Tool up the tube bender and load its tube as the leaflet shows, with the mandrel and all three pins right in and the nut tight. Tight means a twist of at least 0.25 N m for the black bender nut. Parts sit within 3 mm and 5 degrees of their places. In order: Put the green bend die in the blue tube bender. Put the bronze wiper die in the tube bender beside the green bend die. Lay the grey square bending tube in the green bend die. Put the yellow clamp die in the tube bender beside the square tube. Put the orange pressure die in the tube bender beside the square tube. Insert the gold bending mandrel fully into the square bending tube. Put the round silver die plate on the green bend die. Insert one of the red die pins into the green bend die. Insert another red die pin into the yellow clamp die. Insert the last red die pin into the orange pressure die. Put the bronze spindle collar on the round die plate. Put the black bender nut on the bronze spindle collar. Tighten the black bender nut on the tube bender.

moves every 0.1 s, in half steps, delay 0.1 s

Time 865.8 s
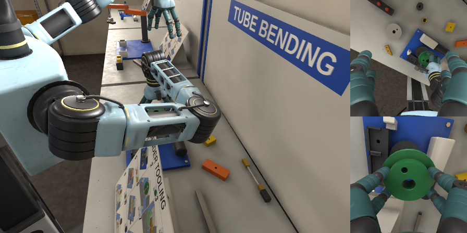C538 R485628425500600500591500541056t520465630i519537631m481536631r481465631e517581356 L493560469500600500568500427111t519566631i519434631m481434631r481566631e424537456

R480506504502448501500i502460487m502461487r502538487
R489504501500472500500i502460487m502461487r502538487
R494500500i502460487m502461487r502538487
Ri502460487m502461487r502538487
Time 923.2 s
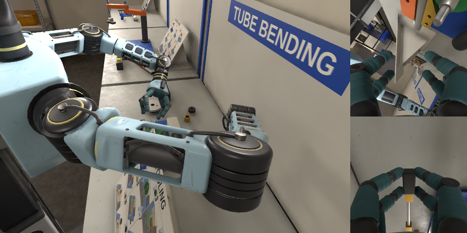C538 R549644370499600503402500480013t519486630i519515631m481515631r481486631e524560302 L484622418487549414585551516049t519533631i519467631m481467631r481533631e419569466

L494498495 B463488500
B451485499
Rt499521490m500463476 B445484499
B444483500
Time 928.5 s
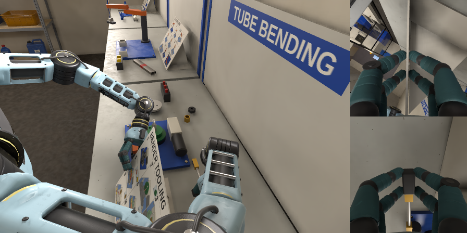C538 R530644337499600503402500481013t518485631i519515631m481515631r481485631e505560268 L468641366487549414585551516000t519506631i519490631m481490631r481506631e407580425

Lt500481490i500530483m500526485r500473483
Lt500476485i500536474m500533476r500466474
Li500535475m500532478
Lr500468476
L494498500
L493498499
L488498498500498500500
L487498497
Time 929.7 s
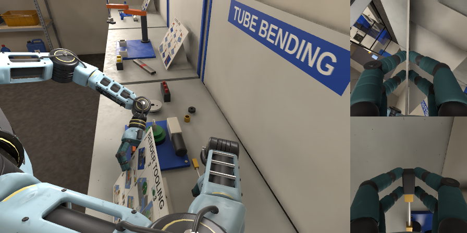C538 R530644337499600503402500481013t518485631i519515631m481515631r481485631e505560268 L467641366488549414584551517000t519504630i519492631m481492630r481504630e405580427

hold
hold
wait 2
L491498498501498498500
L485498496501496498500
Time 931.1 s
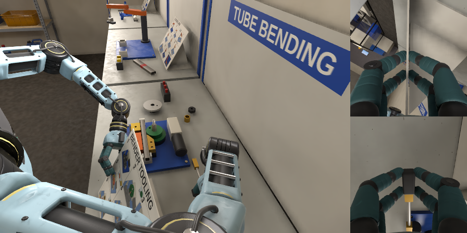C538 R530644337499600503402500481013t518485631i519515631m481515631r481485631e505560268 L455641361499550413582551528000t519504630i519492631m481492630r481504630e393576437

L431498467498482499500
L433496467498482499500
L439496467499482502500
L445496469499484502500
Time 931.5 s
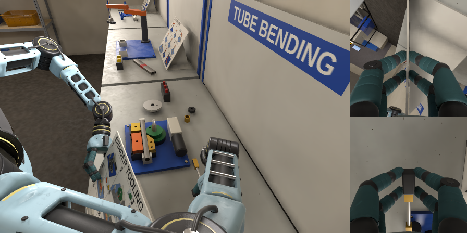C538 R530644337499600503402500481013t519485631i519515631m481515631r481485631e505560269 L443641356509550414578550537000t519504630i519492631m481492630r481504630e384574441

L458498475499488502500
L470498483500492500500
L481498492
hold
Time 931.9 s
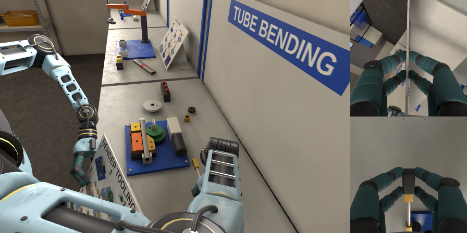C538 R530644337499600503402500481013t519485631i519515631m481515631r481485631e505560269 L437641352515550415575551543000t519504630i519492631m481492630r481504630e380573443

hold
hold
hold
R486498501
R468498504
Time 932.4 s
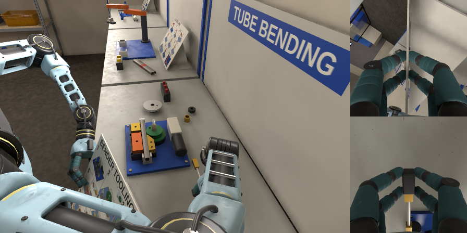C538 R530644337499600503402500481013t519485631i519515631m481515631r481485631e505560269 L436640351516550415574551544000t519504630i519492631m481492630r481504630e379573443

R437500509
R407502513
R378506517
R360506520
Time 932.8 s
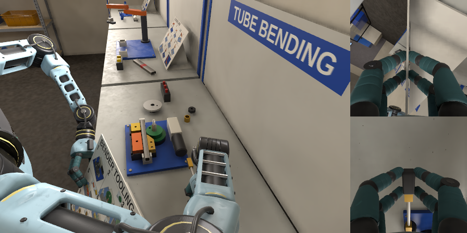C538 R523644338500600503402500481013t519485631i519515631m481515631r481485631e504560268 L436640351516550415574551543000t519504630i519492631m481492630r481504630e379573443

R347508522
R347512522502498501500
R367526518e512506547
R395540513
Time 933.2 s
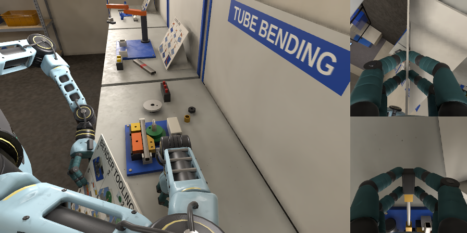C538 R504645341500600503402501481013t519485631i519515631m481515631r481485631e505561269 L436640351516550415574551543000t519504630i519492631m481492630r481504630e380573443

R433546508
R463540503
R483526501 Lt500479487i500535474m500532476r500467475
hold
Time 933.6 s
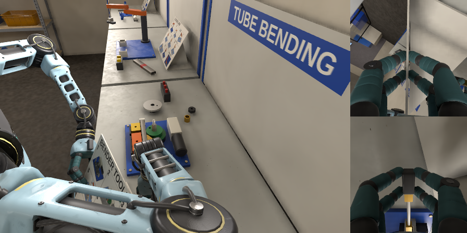C538 R489651343500600503402501480013t519485631i519515631m481515631r481485631e507563276 L436640351516550415574551543000t519504630i519492631m481492630r481504630e380573443

hold
hold
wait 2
R499496502499500502500
R499496504
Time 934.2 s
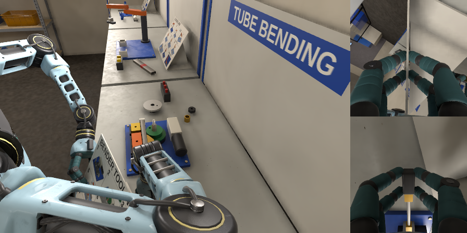C538 R488654343500600503402500480013t519485631i519515631m481515631r481485631e507563277 L436640351516550415574551543000t519504630i519492631m481492630r481504630e380573443

R498496509
R497498513
R496498515
R496498515
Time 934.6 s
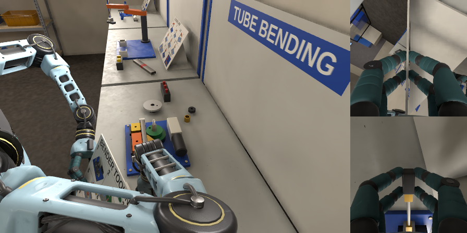C538 R488654344499600503402499480013t519485631i519515631m481515631r481485631e507563278 L436640351516550415574551543000t519504630i519492631m481492630r481504630e380573443

R496498515
R496498515
R494498516
R494498513
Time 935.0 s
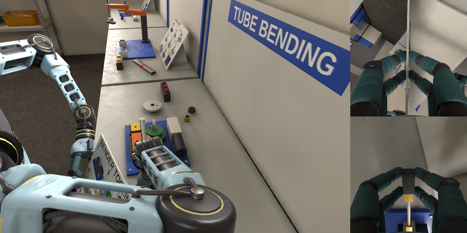C538 R488654347499600502402499480013t519485631i519515631m481515631r481485631e508563281 L436640351516550415574551543000t519504630i519492631m481492630r481504630e380573443

R495498509
hold
R497496503
hold
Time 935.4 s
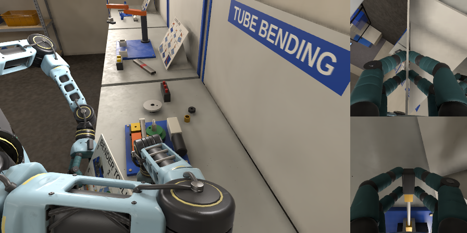C538 R487654349499600502402499480013t519485631i519515631m481515631r481485631e508563283 L436640351516550415574551543000t519504630i519492631m481492630r481504630e380573443

hold
hold
R496498505
R495498512
R492498525t499521491m500464477 Lt500479488m500532477
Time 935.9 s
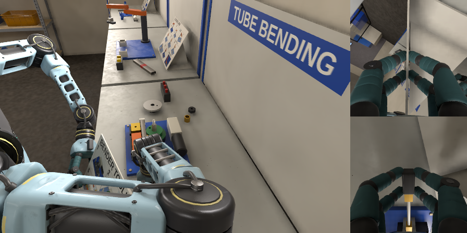C538 R487654349499600503402499480013t519485631i519515631m481515631r481485631e508563283 L436640351516550415574551543000t519504630i519492631m481492630r481504630e380573443

R490498539
R486498551
R485498558
R484498562
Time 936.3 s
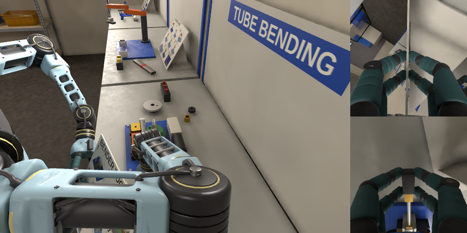C538 R486654355499600502402499480013t519485631i519514631m481515631r481485631e509564288 L436640351516550415574551544000t519505630i519492631m481492630r481504630e380573443

R484498565
R484498565
R484498565
R484496565
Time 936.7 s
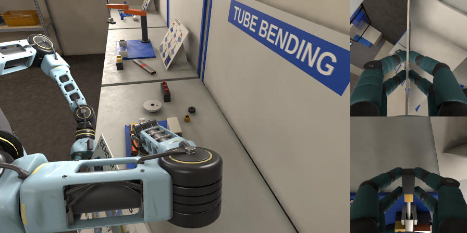C538 R484654365499600502402499480013t519485631i519514631m481515631r481485631e508565299 L436640351516550415574551544000t519505630i519492631m481492630r481504630e380573443

R484496562
R486498554
R488498542t500516493i500471484m500471484r500527485
R490498533t500506498i500489496m500490496r500510496
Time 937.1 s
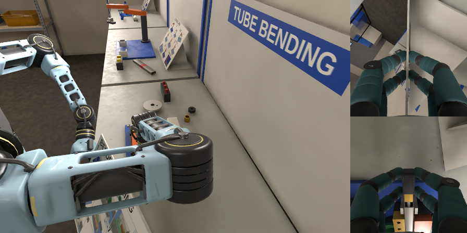C538 R482654374499600502402499480013t519485631i519514631m481515631r481485631e507566308 L436640351516550415574551543000t519505630i519492631m481492630r481504630e380573443

R492498528t500499500i500501500m500501500r500499500
R492498525t500501500i500500499r500501500
R494498526t500501500i500499500m500499500r500501500
R493498523500500500500
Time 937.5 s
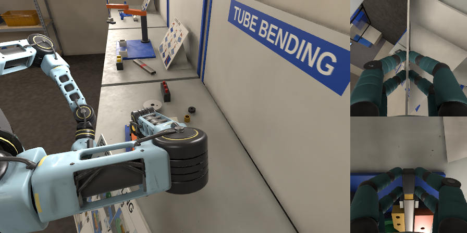C538 R481654379499600502402499480018t519483631i519517631m481517631r481483631e505567312 L436640351516550415574551543000t519505630i519492631m481492630r481504630e380573443

R494498519
R496498515i500497499m500497499r500503499
R497498510t500502499i500496499
Ri500496498m500496499
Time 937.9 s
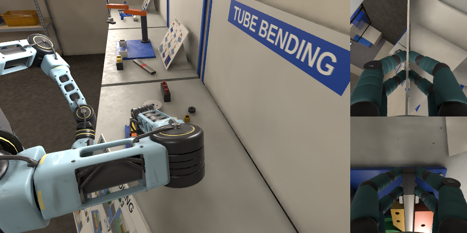C538 R480654382499600502402499480018t519483631i519517631m481517631r481483631e504568315 L436640351516550415574551543000t519505630i519492631m481492630r481504630e380573443

Rr500503499
Rt500503499i500495498r500504499
Rm500495498
hold
Ri500494498
Rt500496500i500501499m500502499r500497499
R498496496t499493500i500504499m500505499r500494499
R500494494t499492499i500506499m500506499r500493499
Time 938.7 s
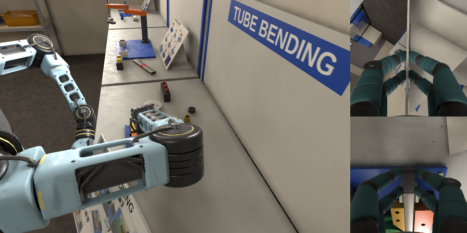C538 R480654383499600502402499480018t519483631i519517631m481517631r481483631e504568316 L436640351516550415574551543000t519505630i519492631m481492630r481504630e380573443

R499488492t500495500i500506500m500506500r500494500
R501478493t500498500i500504501r500497501
R503456497498500499500m500502501
R511434499497500497500 Lt500480489i500536474
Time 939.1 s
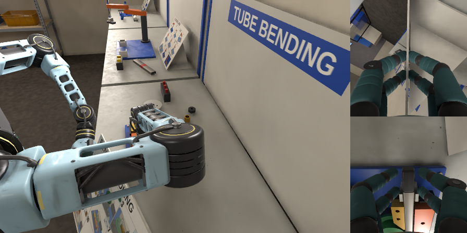C538 R480653382499600502402499480031t518476631i519523630m481523630r481476630e504567315 L436640352516550415574551543000t519505630i519492631m481492630r481504630e380573443

R540422502 L504498501
R576420507496500499500 L510498506500504500500
R609424511 L524498512500508500500
R626432512 L536498520500512500500
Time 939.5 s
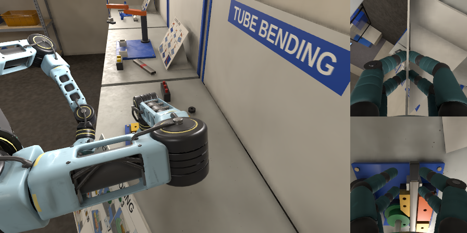C538 R485642383500600501402500480032t518476631i519524631m481524631r481476631e505562312 L436640352516550415574551543000t519505630i519492631m481492630r481505630e380573443

R627440511e502478488 L549500529498516499500
R616450509 L558500534498518499500
R591460507 L562498535500520497500
R564472505 L567498533501520498500
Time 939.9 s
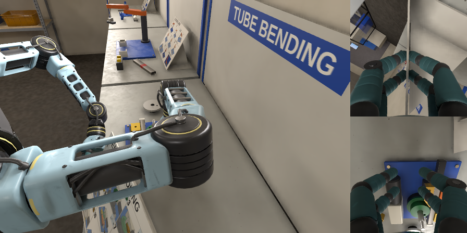C538 R502633384499600500402499480032t518476631i519524631m481524631r481476631e506559310 L441640355510549414577551538000t519505630i519492631m481492630r481505630e384574441

R537482503 L568498531501520498500
L569498530500520500500
L570498528500520500500
L570498525500520500500
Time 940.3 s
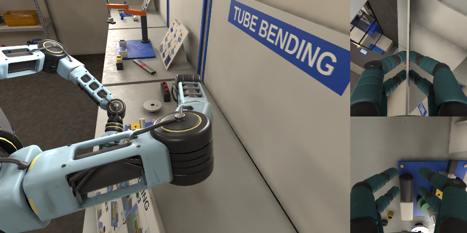C538 R513629385499600500402499480032t518476631i519524631m481524631r481476631e506558310 L453641361499550413581551528000t519505630i519492631m481492630r481505630e392576437

L567498523501518498500
L558498518500516497500
L545498512
L530498507498508499500
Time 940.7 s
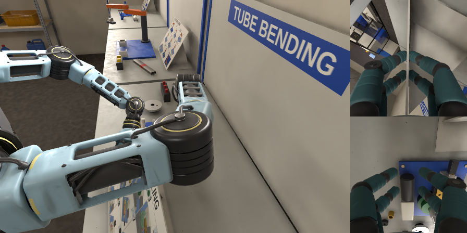C538 R513629385500600500402500480032t518476631i519524631m481524631r481476631e506558310 L464641365490549414584551519000t519505631i519493631m481492630r481505630e403579429

hold
L506498502
hold
hold
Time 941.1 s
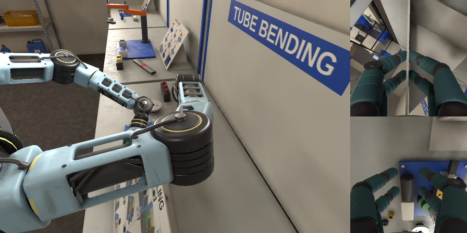C538 R513629385500600500402500480032t518476631i519524631m481524631r481476631e506558310 L468640366487549414584551516000t519505631i519493631m481492630r481505630e407580425

hold
Lt500484492i500528482m500526484r500474482
Lt500494497i500510495m500509495r500490495
Lt500501500i500499500m500499500r500501500
Lt500503500i500497500m500497500r500503500
Lt500505500i500496500m500496500r500505500
Lt500518499i500483499m500482500r500518499
Lt500521500i500482500m500481501r500521500
